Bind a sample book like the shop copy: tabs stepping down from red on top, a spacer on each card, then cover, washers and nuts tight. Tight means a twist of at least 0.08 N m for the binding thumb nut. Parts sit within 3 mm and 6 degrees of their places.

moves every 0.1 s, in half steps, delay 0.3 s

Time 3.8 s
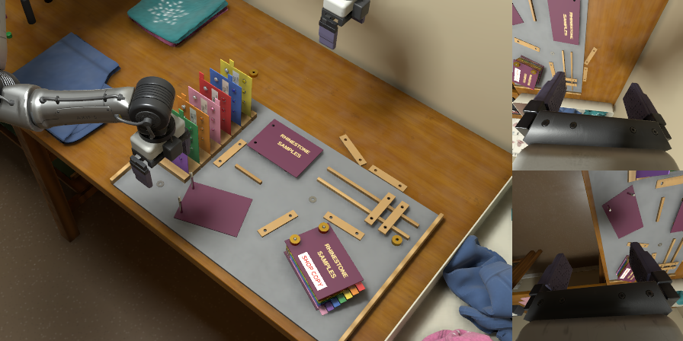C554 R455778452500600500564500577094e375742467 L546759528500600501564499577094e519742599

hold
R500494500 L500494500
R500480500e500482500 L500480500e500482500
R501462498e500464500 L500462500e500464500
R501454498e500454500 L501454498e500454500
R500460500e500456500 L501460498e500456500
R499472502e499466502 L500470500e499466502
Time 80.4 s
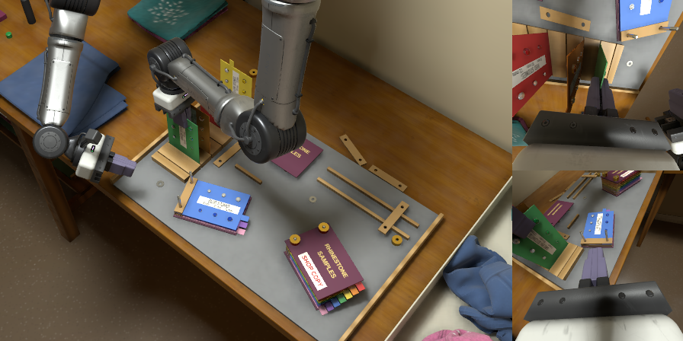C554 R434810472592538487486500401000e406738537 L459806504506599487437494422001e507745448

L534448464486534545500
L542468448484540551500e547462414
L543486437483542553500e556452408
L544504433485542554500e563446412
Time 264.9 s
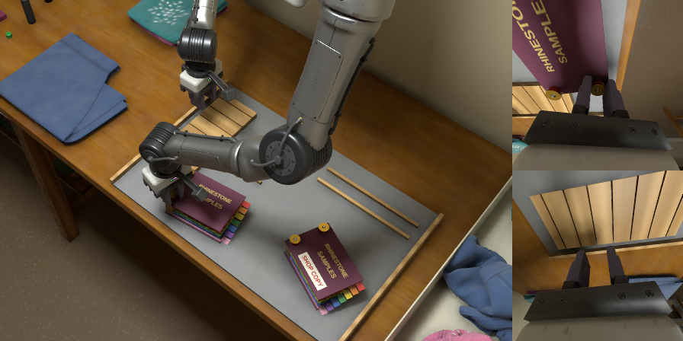C554 R469817529499600500440500420030e478726597 L454825465500600499416499446022e518740433

L503504499500610500500
L501504498500610500500
L503504499500610500500
L503506499500610500500
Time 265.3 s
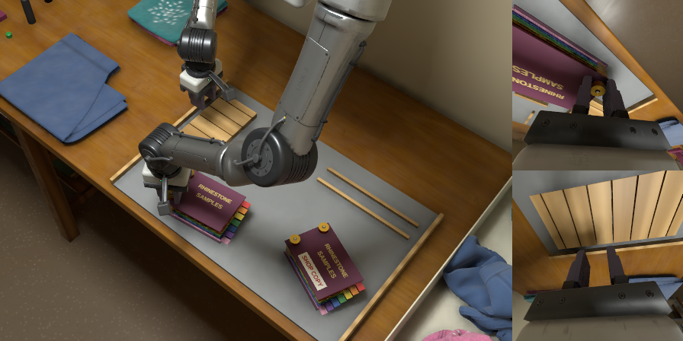C554 R469817529499600500440500420030e478726597 L453825464499600500403499524022e511735426

L503506499500608500500
L503506499500598500500
L503506499500588500500
L503506499500576500500
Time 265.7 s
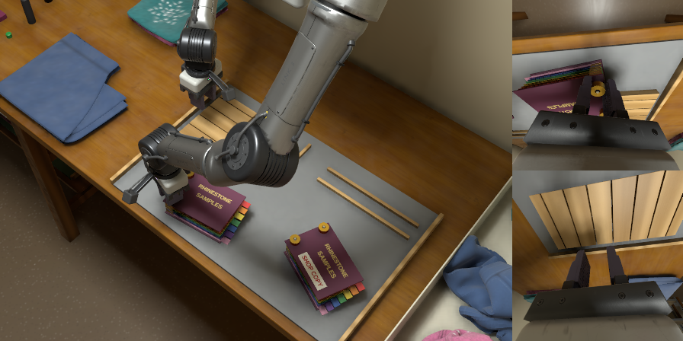C554 R468817529499600500440500420030e478726597 L453825465500600501451499587022e502730422

L503506499499568502500e486492504
L503506499499558502500
L501504498498552499500
L500502500498544499500
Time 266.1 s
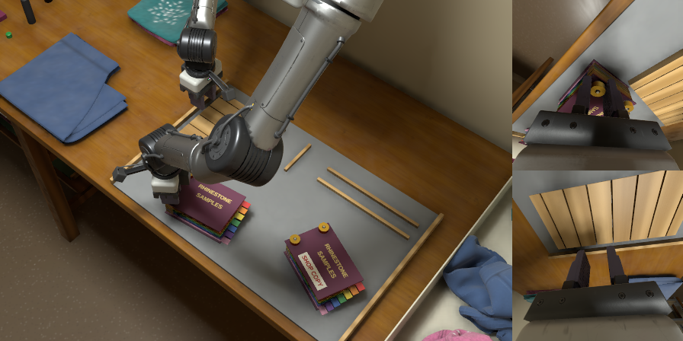C554 R468817529499600500440500420030e478726597 L453825465500600501509499600023e496725421

L498502499500536500500
L500502500500520500500
hold
hold
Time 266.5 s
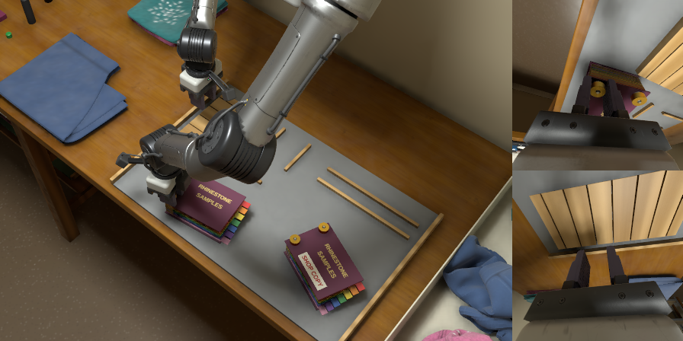C554 R469817529499600500440500420030e478726597 L453826465500600500544500590022e493723421

hold
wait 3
L500502500500518500500
L500502500500534500500
L500502500500538500500
